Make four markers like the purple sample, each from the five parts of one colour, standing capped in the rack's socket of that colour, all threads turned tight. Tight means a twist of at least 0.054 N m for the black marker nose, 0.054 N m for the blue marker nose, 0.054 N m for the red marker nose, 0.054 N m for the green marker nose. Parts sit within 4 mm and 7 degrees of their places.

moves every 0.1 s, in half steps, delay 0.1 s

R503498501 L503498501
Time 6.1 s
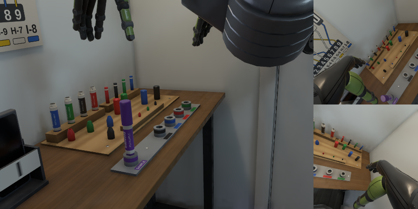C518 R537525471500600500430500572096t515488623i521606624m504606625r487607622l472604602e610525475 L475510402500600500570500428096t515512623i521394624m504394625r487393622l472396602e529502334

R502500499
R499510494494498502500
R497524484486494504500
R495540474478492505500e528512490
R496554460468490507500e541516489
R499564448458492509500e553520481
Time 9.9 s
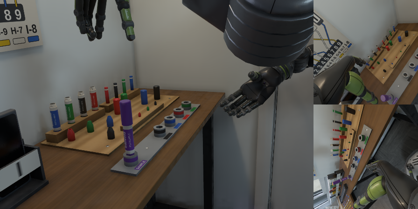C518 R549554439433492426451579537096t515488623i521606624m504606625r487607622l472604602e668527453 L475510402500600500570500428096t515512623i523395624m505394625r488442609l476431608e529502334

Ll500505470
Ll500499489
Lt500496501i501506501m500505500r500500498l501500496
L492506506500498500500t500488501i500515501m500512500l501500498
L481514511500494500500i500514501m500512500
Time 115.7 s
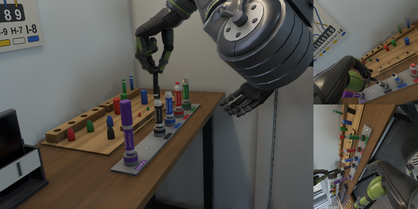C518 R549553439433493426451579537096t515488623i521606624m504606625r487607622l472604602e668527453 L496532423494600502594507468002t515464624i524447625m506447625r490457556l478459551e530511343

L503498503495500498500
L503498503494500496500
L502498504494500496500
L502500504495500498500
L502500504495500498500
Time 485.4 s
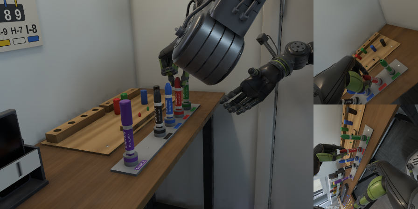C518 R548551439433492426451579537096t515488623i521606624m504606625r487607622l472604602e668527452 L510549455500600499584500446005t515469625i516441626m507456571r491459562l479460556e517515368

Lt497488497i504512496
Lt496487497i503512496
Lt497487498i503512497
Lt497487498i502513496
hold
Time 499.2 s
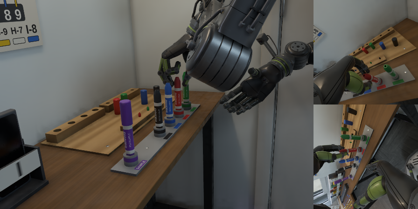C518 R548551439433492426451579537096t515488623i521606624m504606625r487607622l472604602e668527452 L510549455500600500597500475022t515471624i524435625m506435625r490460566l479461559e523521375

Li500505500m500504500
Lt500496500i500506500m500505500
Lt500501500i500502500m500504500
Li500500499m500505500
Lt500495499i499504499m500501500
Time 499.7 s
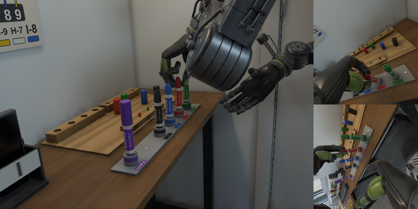C518 R548551439433492426451579537096t515488623i521606624m504606625r487607622l472604602e668527452 L510549455499600500597500475014t515470625i524441626m506441625r490460566l479461559e523521375

Lt501486496i499507498m500503498r500499498l500499498
Lr500500497l501500497
Lt501486496i499508498m500505498l501499497
Li498508497m499505497r500500497l501499498
Lr500500497l500500498
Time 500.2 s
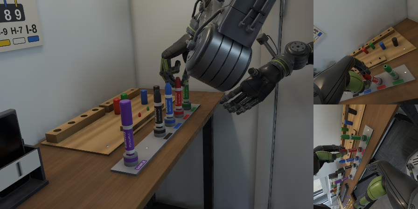C518 R548551439433492426451579537096t515488623i521606624m504606625r487607622l472604602e668527452 L510549455499600500597500475011t515467624i524441626m506441625r490460563l479461557e523521375

Ll500500498
Lt502487496m500505498r500500497l500500498
hold
Li499508497r500499497l500499498
hold
hold
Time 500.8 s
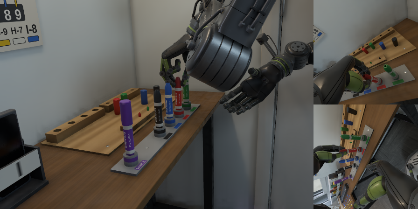C518 R548551439433492426451579537096t515488623i521606624m504606625r487607622l472604602e668527452 L510549455500600500597500475010t515467624i524442625m506442625r490460559l479460553e523521375

L500500500500504500500r500499498l500499499
L500500500500508500500
L502498499500508500500
L502498499500508500500i498508497m500504498r499498499
L503498501500510500500
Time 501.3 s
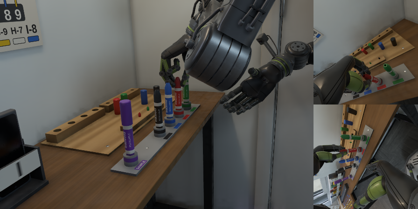C518 R548551439433492426451579537096t515488623i521606624m504606625r487607622l472604602e668527452 L510549454499600500596500471010t515467624i524442625m506442624r490458556l478458551e522520374

L503498501500510500500
L500498500500508500500
L500498500500508500500
L500498500500510500500
L501498502500510500500
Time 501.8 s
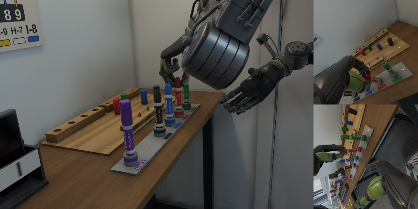C518 R548551439433492426451579537096t515488623i521606624m504606625r487607622l472604602e668527452 L510549455500600500593500462010t516467624i524441625m506442624r489457556l478458551e520518371

L502498499500508500500
L502498499500508500500
L502498499500510500500
L500498500500510500500
hold
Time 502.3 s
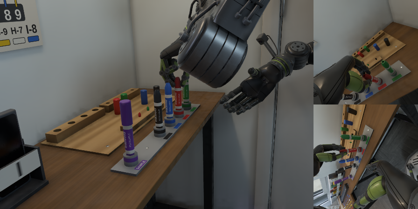C518 R548551439433492426451579537096t515488623i521606624m504606625r487607622l472604602e668527452 L510549454500600500589500455010t517467624i524441625m506442624r489457556l478458551e519517369

L503498501500504500500t499487496i498510497m500503499
L503498501500504500500
L503498501500504500500t499485495i498511496m500504498
Lt499484495i497513496m500506498
L503498501500504500500t499482494i497514495
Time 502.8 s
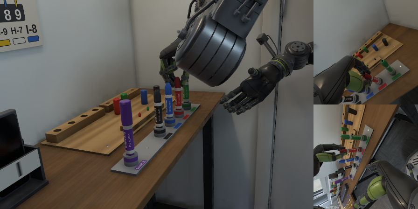C518 R548551439433492426451579537096t515488623i521606624m504606625r487607622l472604602e668527452 L510549455500600500587500451010t517466624i524441626m506442624r489457556l478458551e518516368

hold
L503498501500504500500m500506497
hold
L502498499500504500500
hold
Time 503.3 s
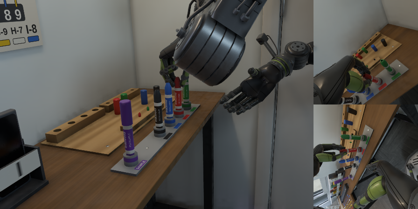C518 R548551439433492426451579537096t515488623i521606624m504606625r487607622l472604602e668527452 L510549455500600500586500449009t517466624i524441626m506442625r489457556l478458551e518516368

L503498501500498500500
hold
hold
Lt498482493
hold
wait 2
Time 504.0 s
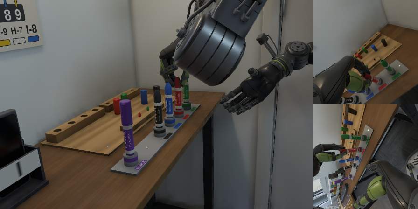C518 R548551439433492426451579537096t515488623i521606624m504606625r487607622l472604602e668527452 L510549455500600500586500449009t516466624i524441626m506442625r489457556l478458551e518516368

hold
hold
Lt498483494
hold
hold
hold
hold
hold
hold
Lt497483494i498514494m500505498
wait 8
Lt498485495i497512496
Lt499493498i499506498m500502499
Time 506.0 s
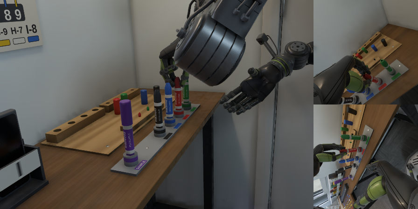C518 R548551439433492426451579537096t515488623i521606624m504606625r487607622l472604602e668527452 L510549455500600500586500449009t515466624i525442625m506442625r489457556l478458551e518516368

Lt500501500i500499500m500499500
Lt500503500i500498500m500497500
Lt500504500i500496500m500496500
Lt499509500i500490499m500490500r500501502l500501502
Lt499507500i499491499r500502506l500500503
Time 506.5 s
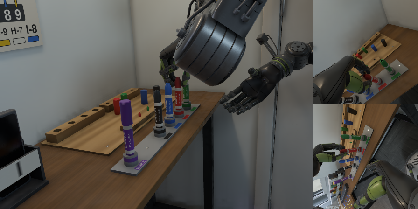C518 R548551439433492426451579537096t515488623i521606624m504606625r487607622l472604602e668527452 L511549455500600500586500449017t516470624i525438626m506438625r489457556l478458551e518516368

Li499494500r500501504l500501504
Lt500501500r501503504
Lr501502504l501503504
Ll501502503
Lr500500502l501501503
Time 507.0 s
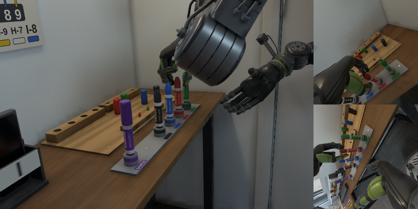C518 R548551439433492426451579537096t515488623i521606624m504606625r487607622l472604602e668527452 L510549455500600500586500449031t515476624i524430625m506431625r491461563l478461557e518516368

Lr500500502
hold
Lr500499501l500500501
hold
L501494502
L501486502
L501476502
L501468502
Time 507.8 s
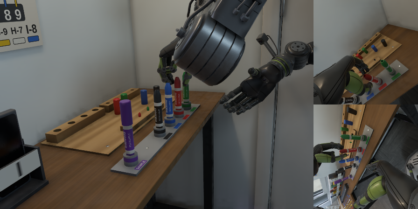C518 R548551439433492426451579537096t515488623i521606624m504606625r487607622l472604602e668527452 L510548455500600500586500449030t515476624i524430625m506431625r491460566l479461560e518516368

L501466502500498500500
L503468501500494500500
L507472510500490500500
L513476525500488500500
L518486536498486501500
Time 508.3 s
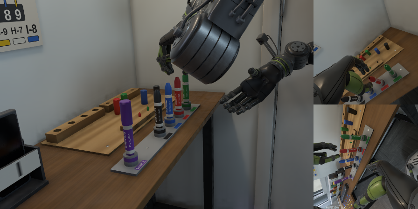C518 R548551439433492426451579537096t515488623i521606624m504606625r487607622l472604602e668527452 L511540456500600500588500452030t515476624i524430625m506431625r491460566l479461560e517516373

L520494541498486501500
L521500543500486500500
L523502542500484500500
L519506538500484500500
L516514532500486500500e514506537
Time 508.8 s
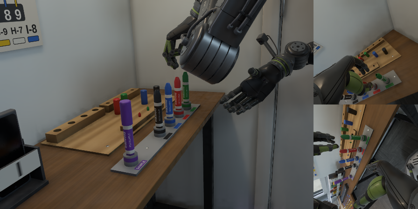C518 R548551439433492427451579537096t515488623i521606624m504606625r487607622l472604602e668527452 L516538466500600500594500465030t515476624i524430625m506431625r491460566l479461560e522521390

L509520520501488502500
L503524507501490502500
L502518499
hold
L500500500
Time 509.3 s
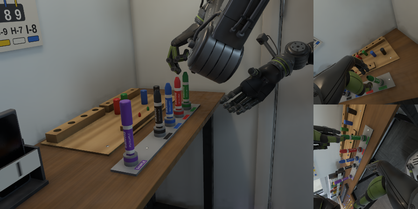C518 R548551439433492426451579537096t515488623i521606624m504606625r487607622l472604602e668527452 L518544471499600500597501475030t515476624i524430625m506431625r491460566l479461560e526522395

hold
hold
L502502499
L502508499499498498500
L500514500
L500516500
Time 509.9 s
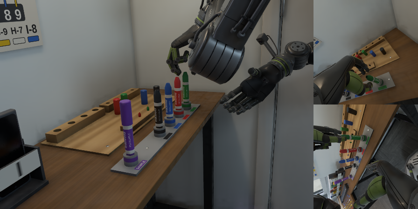C518 R548551439433492426451579537096t515488623i521606624m504606625r487607622l472604602e668527452 L518545471500600500597500475030t515476624i524430625m506431625r491460566l479461560e526523395

L499516498
L499514498
L501508497
L502502499502500499500
hold
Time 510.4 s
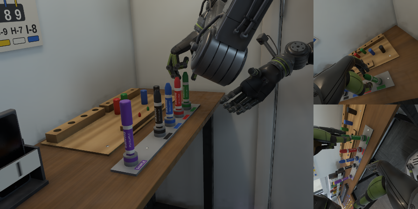C518 R548551439433492426451579537096t515488623i521606624m504606625r487607622l472604602e668527452 L518549471500600499597500475030t515476624i524430625m506431625r491460566l479461560e527523393

hold
Lt500498500i500503500m500502500
Lt500495500i500505500m500504500
Li500505500m500504500
Lt500496500i500505500m500504500
Lt500496500i500505500m500504500
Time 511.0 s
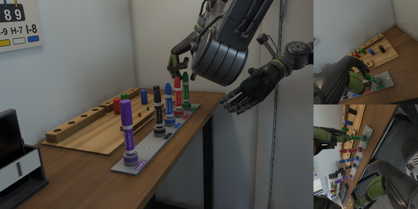C518 R548551439433492426451579537096t515488623i521606624m504606625r487607622l472604602e668527452 L518549471501600500597500475022t515471624i524435626m506434625r491460566l479461560e527523393

Lt500496500i500506500m500504500
Lt500496500i500506500m500505500
Lt500496500i500506500m500505500
Lt500501500i500501499m500505500
Lt500497499i499503499m500500499
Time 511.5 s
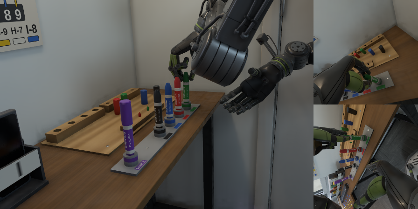C518 R548551439433492426451579537096t515488623i521606624m504606625r487607622l472604602e668527452 L518549471500600500597500475013t515468625i524441626m506440625r491460566l479461560e527523393

Lt501488497i498506498m500503498r499500499l500499498
Lt502482494i498508497m500504497r500500497l501500497
Lt501485495m500505498l501500497
Lt501485495i499509497m500507497r500500497l501500497
Lr500500497
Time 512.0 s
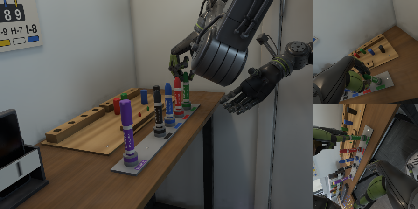C518 R548551439433492426451579537096t515488623i521606624m504606625r487607622l472604602e668527452 L518549471501600500597500475010t515466624i524442625m506440625r491460563l479461557e527523393

Ll500500498
Lt501485495m500508497r500500497l500500498
Ll500500498
Lt502484495i497509497r500499497l500499498
Ll500499498
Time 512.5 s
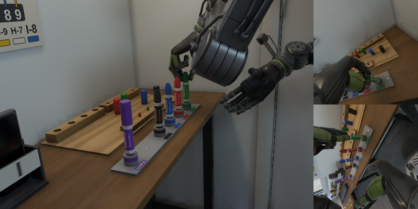C518 R548551439433492426451579537096t515488623i521606624m504606625r487607622l472604602e668527452 L518549471500600500597500475009t515466624i525443626m506441625r491460559l479461553e527523393

hold
Lr499499499l500499499
Lt502483494
Lt502482494i498510496m499508496r499499499l500499499
L500498500500502500500m499509496r500499499
L502498499500506500500
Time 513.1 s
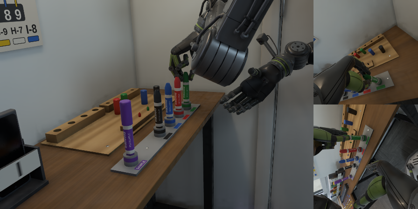C518 R548551439433492426451579537096t515488623i521606624m504606625r487607622l472604602e668527452 L518549471500600500597500475009t515466624i524443626m506441625r490458556l478459551e527523393

L502498499500510500500t502481493r500499499
L501500497500510500500
L502498499500510500500i498510496
L502498499500510500500
L500498500500508500500
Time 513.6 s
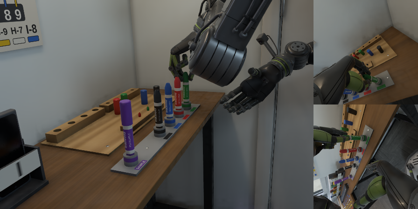C518 R548551439433492426451579537096t515488623i521606624m504606625r487607622l472604602e668527452 L518549471500600500594500467009t516466624i524443625m506441625r490457556l478458551e525523390

L503498501500508500500
L502498499500510500500
L502498499500510500500
L502498499500510500500
L502498499500508500500
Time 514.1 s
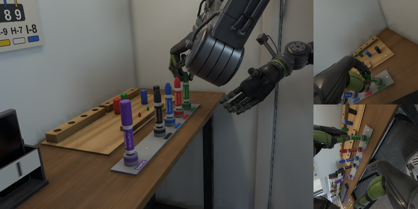C518 R548551439433492426451579537096t515488623i521606624m504606625r487607622l472604602e668527452 L518549471500600500592500460009t517466624i524442626m506441625r490457556l478458551e524522389

L502498499500508500500t499482493
hold
L502498499500504500500
hold
L502498499500502500500
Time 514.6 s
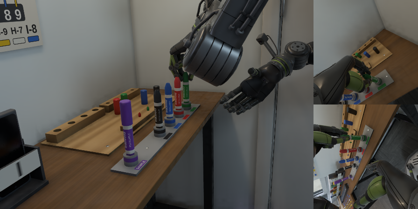C518 R548551439433492426451579537096t515488623i521606624m504606625r487607622l472604602e668527452 L518549471500600500589500455009t517465624i524442626m505441625r490457556l478458551e523521387

L502498499500504500500t497482494i497512496
hold
L502498499500500500500
hold
hold
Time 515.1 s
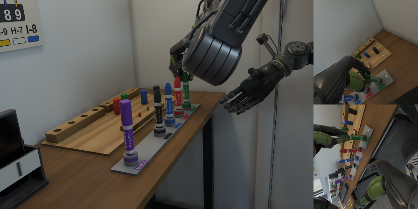C518 R548551439433492426451579537096t515488623i521606624m504606625r487607622l472604602e668527452 L518549471500600500588500453009t517465624i524442626m505441625r490457556l478458551e522521387

hold
hold
hold
Lt496482493
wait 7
Lt495483493
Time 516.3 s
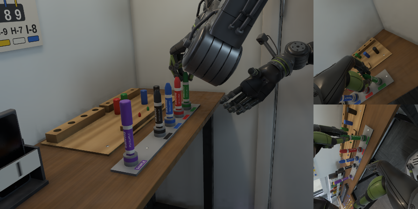C518 R548551439433492426451579537096t515488623i521606624m504606625r487607622l472604602e668527452 L518549471500600500588500453009t516465624i524442626m505441625r490457556l478458551e523521387

hold
hold
hold
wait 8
L502498499500502500500
L502498499500504500500
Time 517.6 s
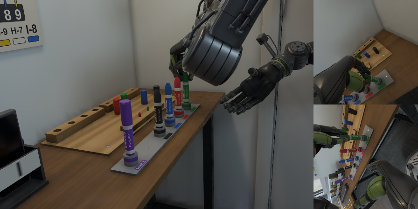C518 R548551439433492426451579537096t515488623i521606624m504606625r487607622l472604602e668527452 L518549471500600500588500453009t515465624i524442626m505441625r490457556l478458551e523521387

L502498499500506500500
L502498499500506500500
L502498499500504500500
L502498499500504500500
hold
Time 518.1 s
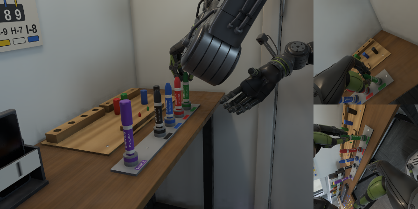C518 R548551439433492426451579537096t515488623i521606624m504606625r487607622l472604602e668527452 L518549471500600500587500450009t515465624i524442626m505441625r490457556l478458551e522521386

hold
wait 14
Lt495483494
hold
hold
hold
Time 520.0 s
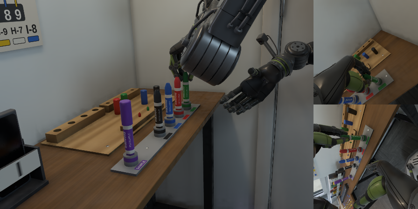C518 R548551439433492426451579537096t515488623i521606624m504606625r487607622l472604602e668527452 L518549471500600500586500449009t514466624i524443626m505441625r490457556l478458551e522521386

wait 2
Lt497488496i499508497m500506497
Lt499496499i500502499m500502499
Lt500501500i500499500m500499500
Lt500503500i500496500m500497500
Lt499505500i500494500m500495500r500500501
Lt500511500i500488499m500489500r500503503l500501501
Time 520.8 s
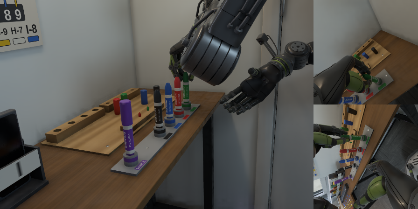C518 R548551439433492426451579537096t515488623i521606624m504606625r487607622l472604602e668527452 L518549471500600500586500449016t515469624i524439626m505438625r490457556l478458551e522521386

Lt500507500i499490499m501492500r500502506l500502505
Li499495500m501496500r500501504l500501504
Lr500500506l501501506
hold
Li500501500r500500504l501501504
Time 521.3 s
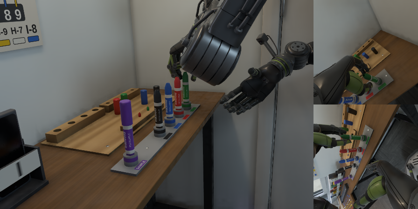C518 R548551439433492426451579537096t515488623i521606624m504606625r487607622l472604602e668527452 L518549471500600500586500449031t515476624i523430626m506430625r490460563l479460557e522521386

Ll500500502
Ll500500501
Lr500500501
hold
L500496500
L500490500
L500482500
L500474500
